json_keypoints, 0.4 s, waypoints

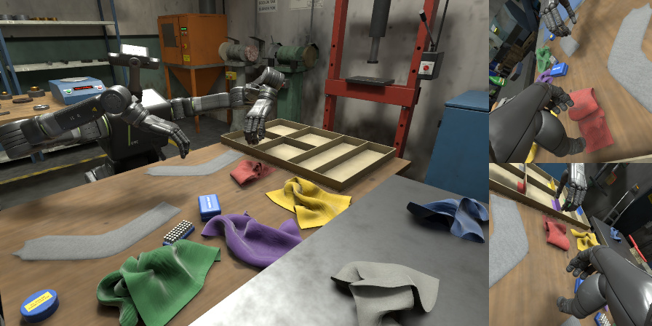R 599 -125 930, 11 9 -99, 59 80 14, 45, tips 15 16 124, 21 77 126, 4 77 126, -13 78 122, -28 80 109. L 677 173 922, 13 -2 -99, -13 99 -3, 58, tips 15 -10 125, 21 -83 126, 4 -83 125, -13 -84 122, -28 -86 109. Base. Camera 1329 -550 1272, -64 65 -42, 72 70 -2
{"right": {"points": [586.3, -136.7, 1048.8, 580.0, -151.3, 925.5, 618.6, -99.3, 934.7], "thumb": [14.9, 16.5, 124.2], "index": [21.1, 77.0, 125.5], "middle": [3.7, 76.8, 125.5], "ring": [-12.5, 77.8, 121.8], "little": [-27.7, 79.5, 109.4]}, "left": {"points": [661.7, 175.4, 1041.2, 672.0, 212.0, 920.9, 681.8, 134.9, 923.5], "thumb": [14.9, -10.4, 124.6], "index": [21.3, -83.1, 125.6], "middle": [3.8, -83.3, 125.0], "ring": [-12.6, -83.8, 121.7], "little": [-28.0, -86.1, 109.2]}, "base": [0.0, 0.0, 0.000]}

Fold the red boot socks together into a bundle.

{"right": {"points": [577.9, -167.4, 1052.4, 568.8, -178.9, 928.8, 610.3, -128.9, 938.6], "thumb": [15.2, 16.8, 124.7], "index": [21.0, 77.2, 125.5], "middle": [3.8, 76.3, 125.5], "ring": [-12.5, 78.0, 121.8], "little": [-27.6, 78.9, 109.4]}, "left": {"points": [663.4, 147.9, 1036.7, 676.7, 188.7, 917.8, 684.0, 109.6, 918.0], "thumb": [15.5, -9.2, 124.6], "index": [21.3, -83.4, 125.6], "middle": [3.9, -83.5, 125.1], "ring": [-12.6, -84.0, 121.7], "little": [-27.9, -86.5, 109.2]}}
